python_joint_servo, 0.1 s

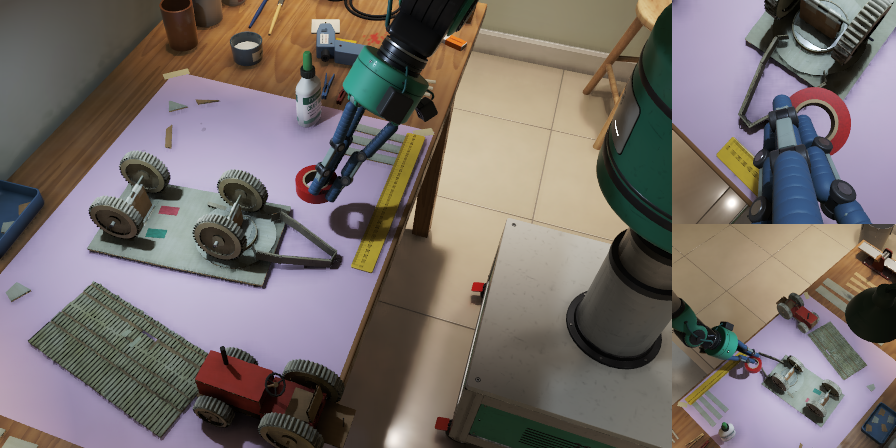R joints -20 -9 72 96 -64 -22 2, 551 297 854, 34 49 -80, 94 -16 30, 16. Torso joints 147. Camera 326 885 1512, 21 -61 -76, -94 -34 1
arm.servo_j([-0.349, -0.160, 1.260, 1.675, -1.114, -0.388, 0.039])
arm.gripper.move(0.016)
torso.move(0.147)

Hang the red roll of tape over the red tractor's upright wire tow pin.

arm.servo_j([-0.440, -0.154, 1.233, 1.694, -1.117, -0.389, 0.057])
arm.gripper.move(0.000)
